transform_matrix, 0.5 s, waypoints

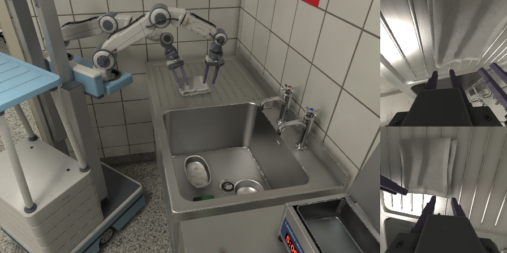R 605 -576 963, -6 16 -99, 72 -68 -16, 39. L 513 -478 954, -21 -58 -79, 80 -57 20, 30. Camera -614 -1267 1690, 67 45 -59, 56 -83 1
right matrix: 0.696 0.716 -0.064 0.605 0.715 -0.681 0.159 -0.576 0.070 -0.156 -0.985 0.963; gripper: 0.039
left matrix: 0.567 0.795 -0.214 0.513 0.582 -0.571 -0.579 -0.478 -0.583 0.204 -0.786 0.954; gripper: 0.030

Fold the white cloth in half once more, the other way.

right matrix: 0.695 0.716 -0.063 0.600 0.715 -0.680 0.160 -0.580 0.071 -0.156 -0.985 0.915
left matrix: 0.564 0.800 -0.205 0.503 0.583 -0.561 -0.587 -0.482 -0.585 0.212 -0.783 0.916
